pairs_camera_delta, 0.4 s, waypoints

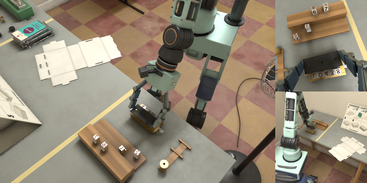R 23 75 805, -33 82 48, -73 -54 42, 99. Base. Camera 1557, 0 -61 -79

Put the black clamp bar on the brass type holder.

position x=-2 y=+0 z=+3 rotation rx=+0.0 ry=+0.9 rz=+1.2 grip=-10 | base forward=+0 left=+0 turn_left=+0.0
